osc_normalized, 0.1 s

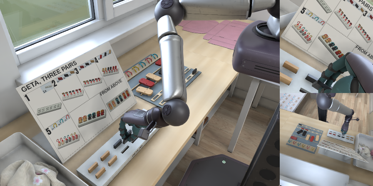R 384 391 82, 22 7 -97, 97 -11 21, 4, tips 15 36 124, 23 55 126, 6 55 125, -10 43 56, -22 42 51. Base. Camera 58 839 703, 41 -67 -61, -85 -52 0

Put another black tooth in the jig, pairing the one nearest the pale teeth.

[0.001, 0.006, -0.052, 0.000, 0.000, 0.000, 1.00, 0.000, 0.000, 0.000, 0.000, 0.000, 0.000, 0.000, 0.000, 0.000, 0.000, 0.000, 0.000, 0.000, 0.000, 0.000, 0.000, 0.000, 0.000]
